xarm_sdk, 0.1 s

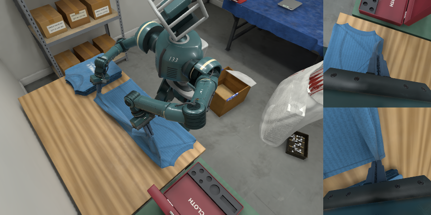R 410 -323 873, 33 0 -94, 94 -1 33, 2. L 396 204 990, -3 50 -87, 100 6 0, 4. Base. Camera 683 623 1871, -39 -46 -80, -76 65 0
right.set_servo_cartesian([410.0, -323.2, 872.7, 160.5, -0.3, 89.4])
right.set_gripper_position(17)
left.set_servo_cartesian([395.8, 204.4, 990.3, -179.7, -29.9, 93.2])
left.set_gripper_position(34)
base.move(0.0, 0.0, 0.0)

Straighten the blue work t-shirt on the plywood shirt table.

right.set_servo_cartesian([404.1, -323.6, 874.6, 159.4, 0.0, 89.4])
right.set_gripper_position(0)
left.set_servo_cartesian([384.6, 203.6, 990.3, -180.2, -29.5, 94.4])
left.set_gripper_position(46)
